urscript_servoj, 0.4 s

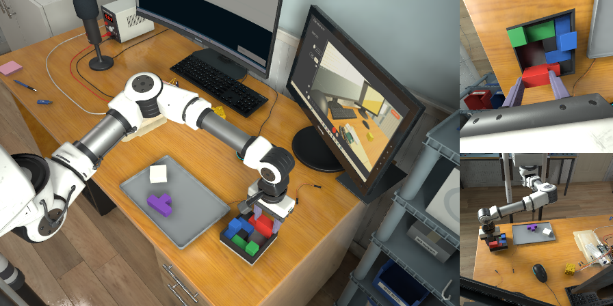R joints -13 104 97 99 77 81 -86, 662 -305 819, -1 0 -100, -4 100 0, 49. Torso joints 527. Base. Camera 183 -597 1661, 51 46 -73, 68 -73 2
servoj([-0.2312, 1.8146, 1.6924, 1.7194, 1.3363, 1.4174, -1.4945])
rq_move(141)
set_torso([0.527])
set_base([0.000, 0.000, 0.0000])

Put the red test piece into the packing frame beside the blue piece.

servoj([-0.2305, 1.8034, 1.7056, 1.7239, 1.3507, 1.4031, -1.4978])
rq_move(170)
